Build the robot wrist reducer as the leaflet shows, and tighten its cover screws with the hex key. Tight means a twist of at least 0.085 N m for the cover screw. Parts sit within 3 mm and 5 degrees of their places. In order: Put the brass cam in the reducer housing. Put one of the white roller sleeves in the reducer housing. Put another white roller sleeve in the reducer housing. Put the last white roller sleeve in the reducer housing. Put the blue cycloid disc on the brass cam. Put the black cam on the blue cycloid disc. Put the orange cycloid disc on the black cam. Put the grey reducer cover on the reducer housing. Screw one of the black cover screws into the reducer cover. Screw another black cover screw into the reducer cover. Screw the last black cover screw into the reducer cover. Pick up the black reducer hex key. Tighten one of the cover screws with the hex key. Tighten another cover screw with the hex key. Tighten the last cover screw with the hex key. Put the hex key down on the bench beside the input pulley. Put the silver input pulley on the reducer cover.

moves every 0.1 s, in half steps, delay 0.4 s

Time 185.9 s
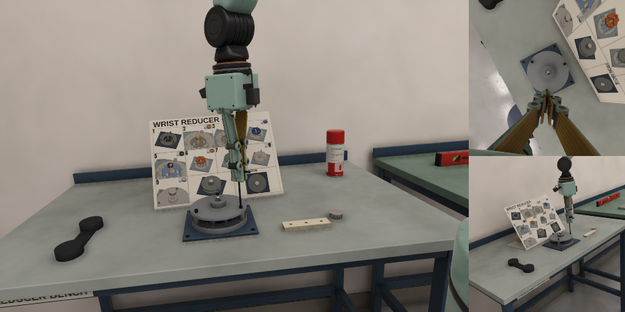C513 R499552423500600500542500591004e539366377

R500500500500420500500
R500500500500420500500
R500500500500418500500
R500500500500418500500
R500500500500420500500
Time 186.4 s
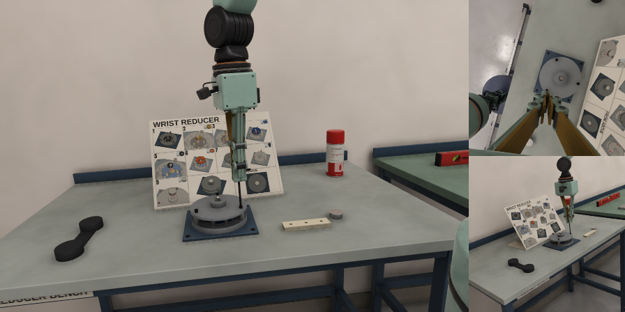C513 R499552423500600500467500595004e539366377

R500500500500420500500
R500500500498420500500
R498500500498418500500
R498500502500418500500
R500500500500420500500
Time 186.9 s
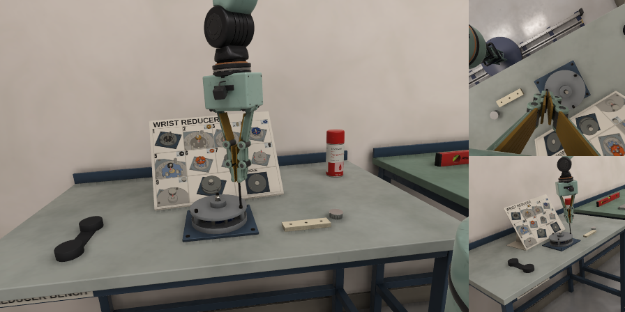C513 R499552423500600500411500545004e539366377

R500500500500420500500
R500500500500420500500
R500500500500420500500
R500500500500420500500
R500500500500418500500
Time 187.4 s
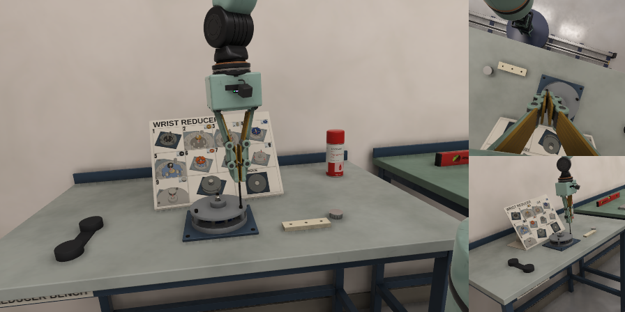C513 R499552423500600500405500469004e539366378

R500500498500418500500
R500500498500420500500
R500500500500420500500
R500498500500420500500
R500500500500418500500
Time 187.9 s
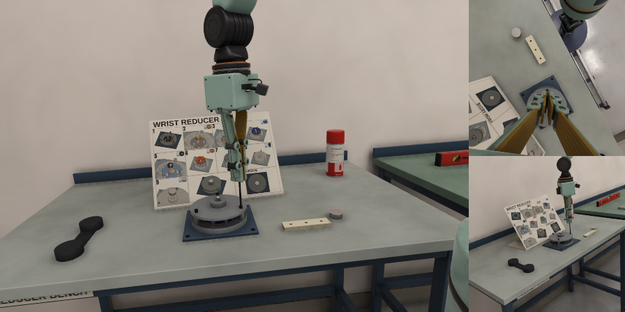C513 R499552423500600500454500411004e539366377

R500500500500418500500
R500500500500420500500
R500500498500420500500
R500500500500420500500
R500500500500420500500
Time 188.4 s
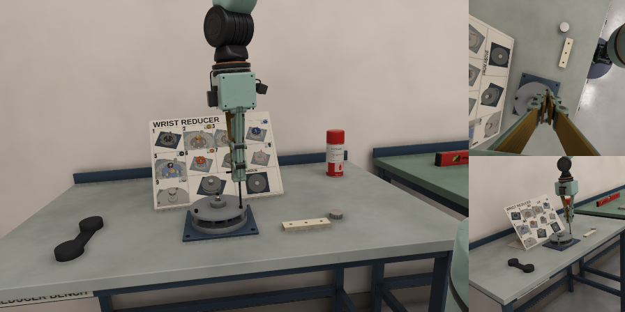C513 R499552423500600500529500404004e539366377

R500500500498420500500
R500500500500418500500
R500500500500424500500
R502504498500454500500
R500508500500484500500
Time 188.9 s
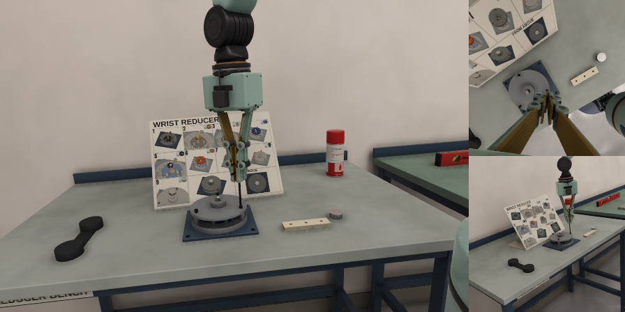C513 R499552422500600500588500452004e539366377

R500508500
hold
hold
R500504500500532500500
R500506500500564500500
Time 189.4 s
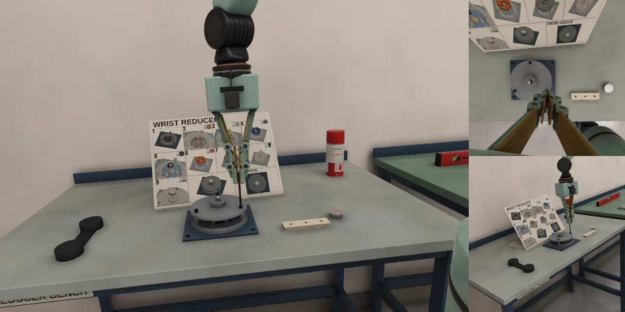C513 R499553422500600500600500494004e538367378

R500506500500576500500
R500506500500576500500
R500506502500576500500
R500506502500576500500
R500506502500576500500
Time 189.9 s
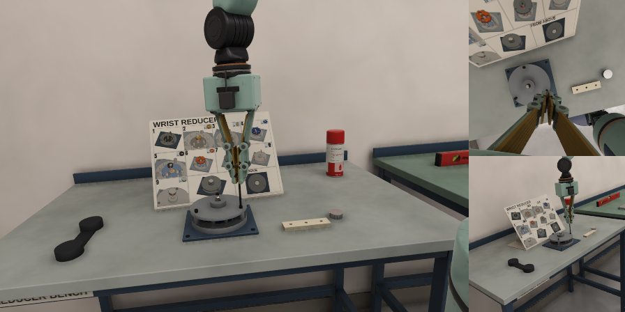C513 R499553422500600500594500465004e538367378

R500506500500576500500
R500506500502576500500
R500506500502576500500
R500506500500576500500
R500506502498570500500
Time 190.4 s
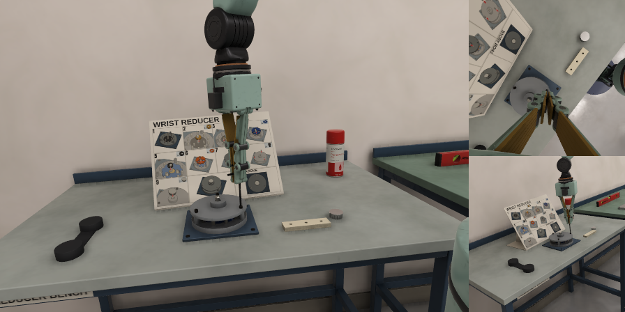C513 R499553423500600499548500412004e539367378

R500506500500544500500
R500506500
R500506500502504500500
hold
hold
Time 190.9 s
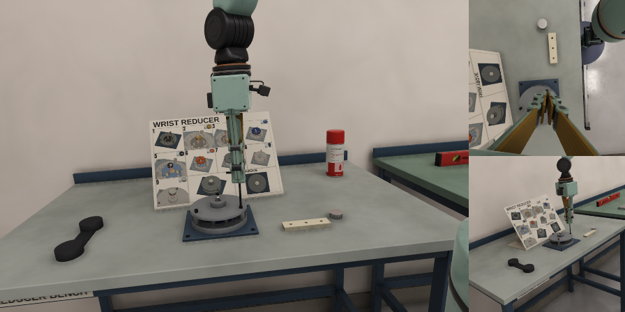C513 R499553423500600499484499401004e538367378

R500506500
R500506500500506500500
R500506500500534500500
R500506500500564500500
R500506500500578500500
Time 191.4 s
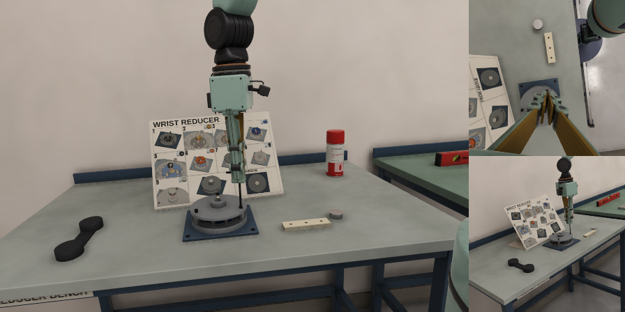C513 R499553423500600500481500402004e538367378

R500506500500574500500
R500506500500546500500
hold
hold
R500506500500502500500
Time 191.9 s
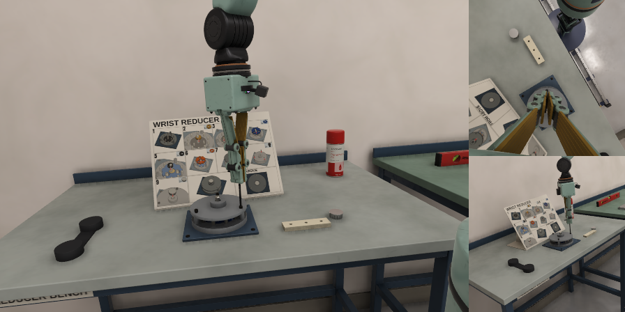C513 R499553423500600500439500421004e538367378

hold
hold
R500506500500534500500
R500506500500568500500
R500506500500578500500
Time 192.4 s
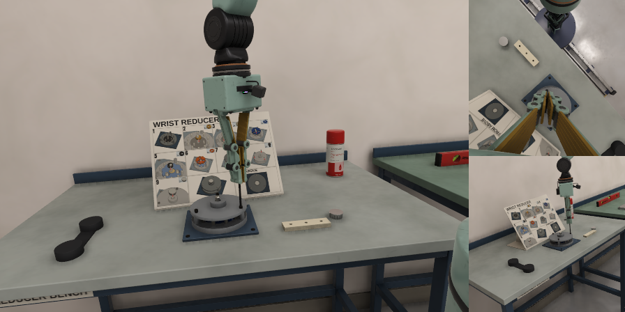C513 R499553423500600500429500430004e538367378

R500506500502574500500
R500506500502548500500
hold
hold
hold
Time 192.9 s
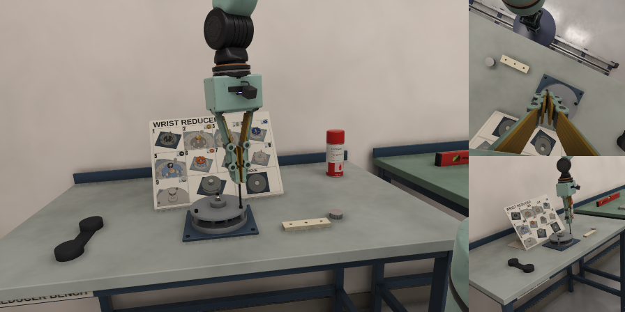C513 R499553423500600500405500469004e538367378

R500506500500534500500
R500506500500568500500
R500506500500580500500
R500506500500574502500
R500506500500546502500
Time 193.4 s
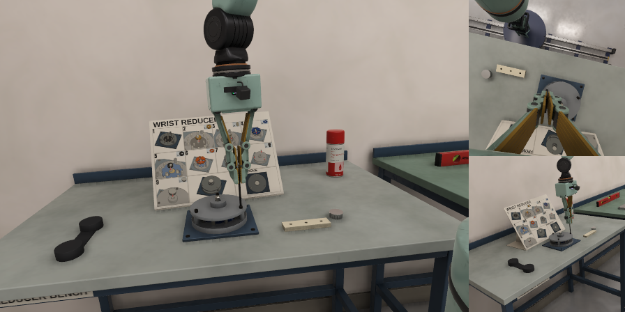C513 R499553423500600500401500485004e538367378

hold
hold
hold
R500506500500534500500
R500506500500568500500
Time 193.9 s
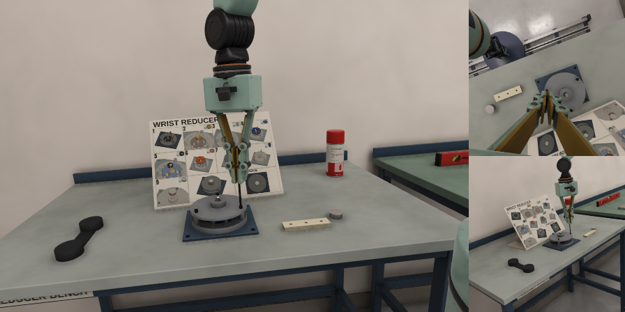C513 R499553423500600499409500541004e538367378

R500506498502580500500
R500506498502574500500
R500506500500546500500
hold
hold
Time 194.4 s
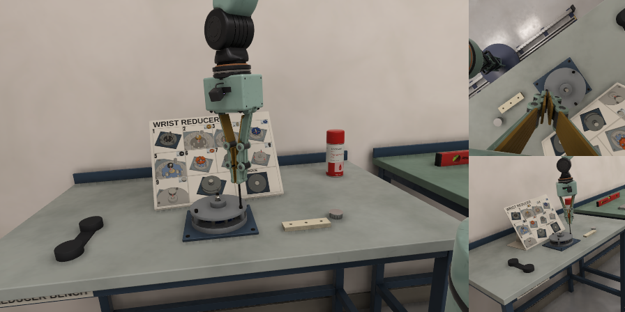C513 R499553423500600500426500568004e538367378

hold
R500504498502536500500
R500504498502568500500
R500504500500580500500
R500504500498574502500
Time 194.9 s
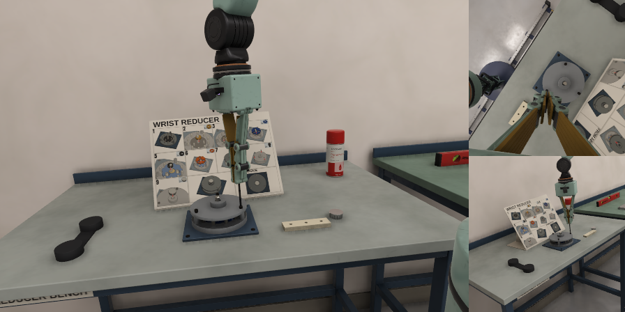C513 R499553423500600499447501585004e538367379

R500504500500546502500
R500504500502518500500
hold
hold
hold
